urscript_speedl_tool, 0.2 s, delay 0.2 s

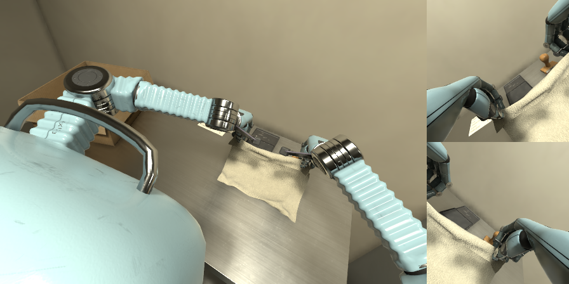R 324 455 420, 0 100 -1, 46 1 89, 0, tips 16 83 125, 25 97 127, 7 97 127, -11 93 123, -28 95 106. L 132 453 517, 0 100 0, -46 0 -89, 0, tips 16 -82 125, 24 -97 126, 6 -98 126, -11 -96 122, -27 -99 107. Camera 1462, 6 68 73, 100 -9 0

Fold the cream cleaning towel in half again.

speedl(in_tool([-0.003, -0.082, -0.141, 0.00, 0.00, 0.00]), a=5) # right
rq_move(255) # right
set_thumb([0.000, 0.000, 0.000]) # right
set_index([0.000, 0.000, 0.000]) # right
set_middle([0.000, 0.000, 0.000]) # right
set_ring([0.000, 0.000, 0.000]) # right
set_little([0.000, 0.000, 0.000]) # right
speedl(in_tool([0.003, 0.082, -0.137, 0.00, 0.00, 0.00]), a=5) # left
rq_move(255) # left
set_thumb([0.000, 0.000, 0.000]) # left
set_index([0.000, 0.000, 0.000]) # left
set_middle([0.000, 0.000, 0.000]) # left
set_ring([0.000, 0.000, 0.000]) # left
set_little([0.000, 0.000, 0.000]) # left
